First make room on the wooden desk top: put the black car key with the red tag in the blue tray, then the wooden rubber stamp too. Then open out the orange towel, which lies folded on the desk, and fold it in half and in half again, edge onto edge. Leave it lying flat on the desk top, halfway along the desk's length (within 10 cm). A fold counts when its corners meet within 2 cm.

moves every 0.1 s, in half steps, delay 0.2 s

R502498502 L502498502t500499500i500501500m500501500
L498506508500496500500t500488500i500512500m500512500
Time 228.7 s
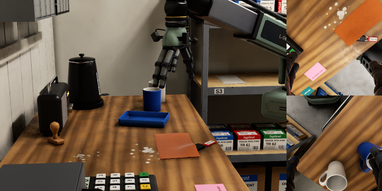C513 R544576724500600500432500427126t500425646i512574647m488574647e568520718 L523557554500600500568500573126t500575645i512426647m488426647e543505566

L495522518500490500500i500512500m500512500
L487546532500480500500t500489500i500511500m500511500
L482568549500470500500t500498500i500499500m500499500
L480586561500464500500t500495502i500505501m500505501
L480596569500460500500t500501500i500504500m500504500
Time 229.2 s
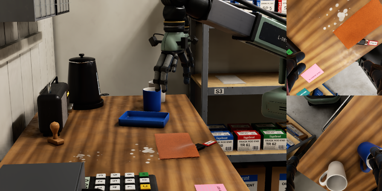C513 R545576724500600500432500427126t500425646i512574647m488574647e568520718 L521562557500600500563500578106t500562646i512439647m488439647e543508568

L484602573500458500500t500499499i500503499m500503499
L488602574500456502500t500498498i500501499m500501499
L494602576500456502500t500492501i500505501m500505501
L498602578500456502500t500482501i500514501m500514501
L504602578500456500500t500498500i500503500m500503500
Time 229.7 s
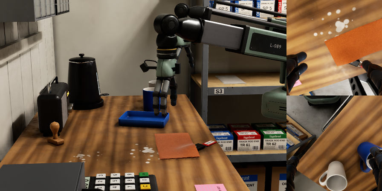C513 R545576724500600500432500427126t500425646i512574647m488574647e568520718 L517583572500600500537500593101t500560646i512442647m488442647e540525579

L508602578500456500500t500506499i500495499m500495499
L512596572500460500500
L514590566500464502500
L512574548500474502500
L509558528500484500500
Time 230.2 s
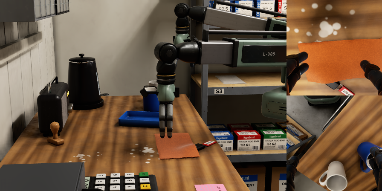C513 R545576724500600500432500427126t500425646i512574647m488574647e568520718 L518605588501600500506500600098t500558646i512443647m488443647e542543593

L504538512
L502518504500498500500
hold
hold
hold
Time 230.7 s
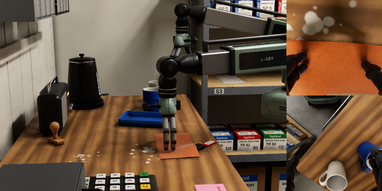C513 R545576724500600500432500427126t500425646i512574647m488574647e568520718 L519616592500600500496500600100t500559646i512442647m488442647e544553598

hold
hold
L502496502
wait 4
L500498500
L500500500
L500502500
L502504502
hold
L502502502
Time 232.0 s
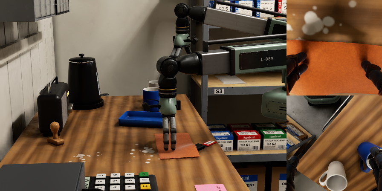C513 R545576724500600500432500427126t500425646i512574647m488574647e568520718 L520616592500600500496500600100t500559646i512442647m488442647e544553598

L500502500
L500502500
hold
hold
hold
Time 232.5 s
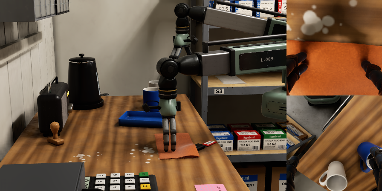C513 R545576724500600500432500427126t500425646i512574647m488574647e568520718 L520617592500600500496500600100t500559646i512442647m488442647e544554598

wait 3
L502500502
L502502502
hold
L500504500
hold
L500502500
hold
hold
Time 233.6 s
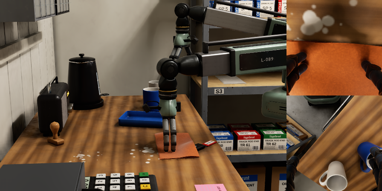C513 R545576724500600500432500427126t500425646i512574647m488574647e568520718 L520617592500600500496500600100t500559646i512442647m488442647e544554598

Lt500500499
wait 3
L492502498
L478502495
L460502489t500499501
L444502486
L439502484
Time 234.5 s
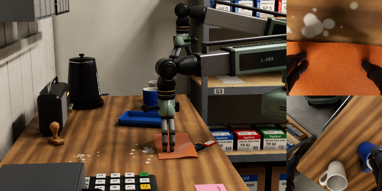C513 R545576724500600500432500427126t500425646i512574647m488574647e568520718 L518617592500600499496501600101t500559645i512442646m488442646e543554598

L444502486
L458502489
L476502493i500501501
hold
Lm500501501
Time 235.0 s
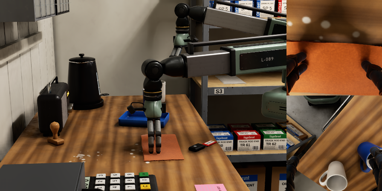C513 R545576724500600500432500427126t500425646i512574647m488574647e568520718 L507617589500600500496500600100t500559645i512442646m488442646e532554595

Lm500501500
Li500501500
L500496500
L500488500
L500482502
L500482502m500499500
Li500499500
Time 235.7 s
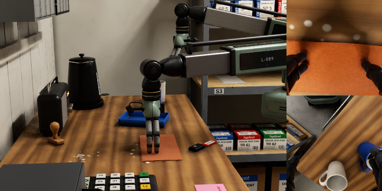C513 R545576724500600500432500427126t500425646i512574647m488574647e568520718 L506617589500600500496501600099t500559646i512442647m488443647e531554595

hold
hold
hold
L506480500500498500500t500488500i500511500m500512500
L512466498500492500500
L534464493500482498500i500511500m500512500
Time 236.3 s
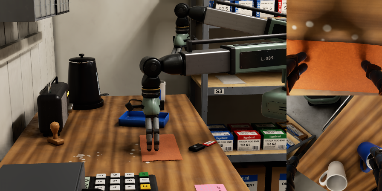C513 R545576724500600500432500427126t500425646i512574647m488574647e568520718 L506615589500600500496500600099t500558646i512442647m488442647e530552595

L556474488500470498500t500495500i500511500m500512500
L572484486502460496500t500497500i500511500m500512500
L580488485502456496500t500496500i500512500m500511500
L582490485502454494500t500493500i500505500m500505500
L584490487500454494500t500491500i500505500m500504500
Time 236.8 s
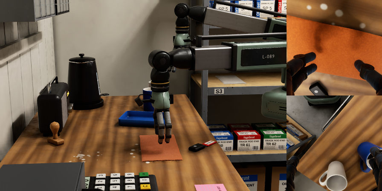C513 R545576724500600500432500427126t500425646i512574647m488574647e568520718 L515609587501600500478500598068t500546646i512460647m488462647e537548593

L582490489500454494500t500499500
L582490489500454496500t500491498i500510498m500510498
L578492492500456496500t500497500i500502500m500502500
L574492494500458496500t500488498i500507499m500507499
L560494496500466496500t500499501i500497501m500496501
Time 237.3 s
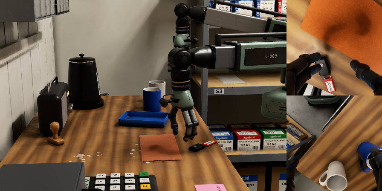C513 R545576724500600500432500427126t500425646i512574647m488574647e568520718 L533608584504600502447501585049t500536645i512470646m488471646e552547591

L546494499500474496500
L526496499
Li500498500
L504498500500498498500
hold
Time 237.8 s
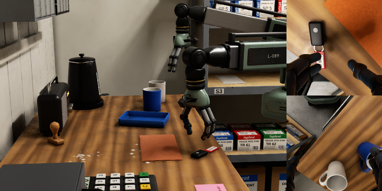C513 R545576724500600500432500427126t500425646i512574647m488574647e568520718 L543607583506600503431502572049t500534646i512468647m488468647e563546590

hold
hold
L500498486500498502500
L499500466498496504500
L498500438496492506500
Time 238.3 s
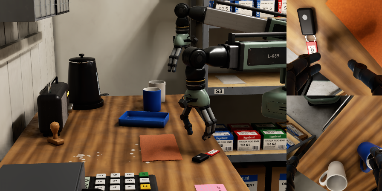C513 R545576724500600500432500427126t500425646i512574647m488574647e568520718 L543607583507600503430502572049t500534646i512467647m488468647e563546590

L497502420496490506500
L497506410494490506500
L497512412494490506500
L498528434
L499542462496496504500
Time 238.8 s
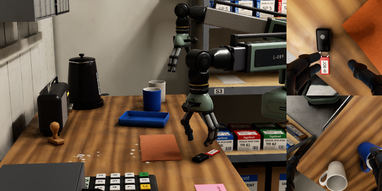C513 R545576724500600500432500427126t500425646i512574647m488574647e568520718 L542608568503600501426501567049t500534646i512467647m488468647e563547581

L499548484
L500540496
L502526500
hold
hold
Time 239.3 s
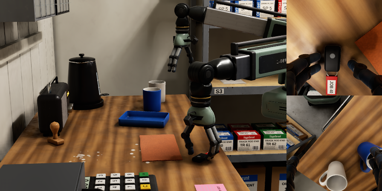C513 R545576724500600500432500427126t500425646i512574647m488574647e568520718 L542616561501600500425501566049t500534646i512467647m488468647e563553574

hold
Lt500494500i500505500m500505500
hold
Li500505500m500505500
Lt500494500i500505500m500505500
Lt500494500i500506500m500505500
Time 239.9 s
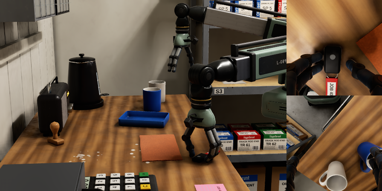C513 R545576724500600500432500427126t500425646i512574647m488574647e568520718 L542617561500600500425501566041t500530646i512471647m488471647e564554574

Lt500494500i500505500m500505500
Lt500494500i500506500m500505500
Lt500494500i500506500m500505500
Lt500495498i500503499m500503499
Lt500487495i500509497m500509497
Lt500479491i500515494m500515494
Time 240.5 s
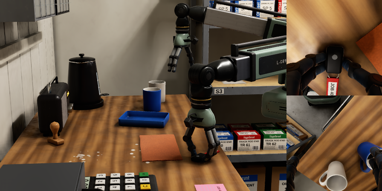C513 R545576724500600500432500427126t500425646i512574647m488574647e568520718 L542617561500600500425500566029t500523647i512478647m488477647e564554574

Lt500478491i500517494m500517494
Lt500478491i500517494m500517494
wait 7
L500478502
L498456502
L490430510500504500500
L477418523500510500500
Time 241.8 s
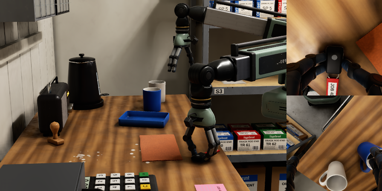C513 R545576724500600500432500427126t500425646i512574647m488574647e568520718 L542616561500600499425501566026t500522645i512478647m488478646e564554574

L451434548500520500500
L428460570500530500500
L413486587500536500500
L411496597500538500500
L415498601500538500500
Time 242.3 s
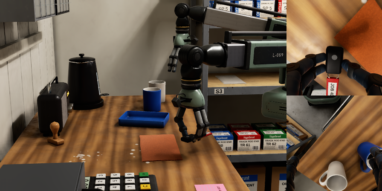C513 R545576724500600500432500427126t500425646i512574647m488574647e568520718 L533604569500600499433501574026t500522645i512478647m488478646e558544579

L419498605502536500500
L425498608502536500500
L430498612502536500500
L436498616500536502500
L440498618500536502500
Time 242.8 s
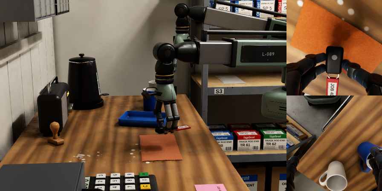C513 R545576724500600500432500427126t500425646i512574647m488574647e568520718 L516604591501600499456501590026t500522645i512478647m488478646e541544595

L446498622500536502500
L450498624502534500500
L456498625502534500500
L460498627502534500500
L468498627500534502500
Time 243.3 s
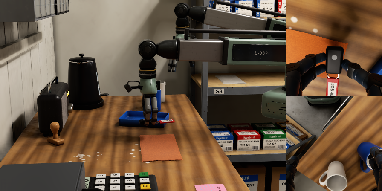C513 R545576724500600500432500427126t500425646i512574647m488574647e568520718 L503604616501600499481501598026t500521645i512478647m488478646e529544615

L472498629500532502500
L478498631500532500500
L482498631502532500500
L486498629502532500500
L492500620502528500500
